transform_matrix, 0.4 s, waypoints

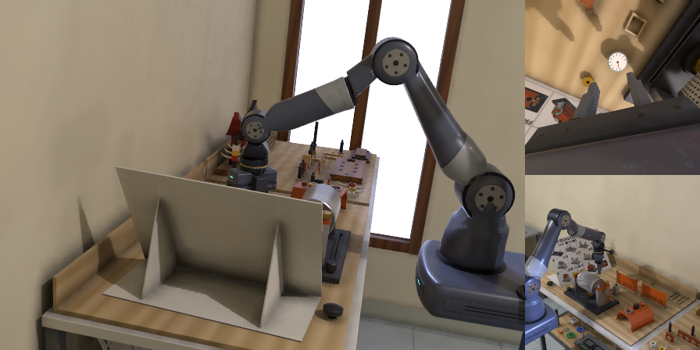R 590 46 114, 0 -1 -100, -75 -66 1, 46. Base. Camera 350 1411 634, 15 -95 -28, -98 -18 9
matrix: 0.663 -0.749 -0.005 0.590 -0.749 -0.663 -0.007 0.046 0.002 0.009 -1.000 0.114; gripper: 0.046
base: 0.000 0.000 0.000

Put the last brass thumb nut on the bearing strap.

matrix: 0.932 -0.362 0.002 0.624 -0.362 -0.932 0.001 0.101 0.002 -0.002 -1.000 0.074
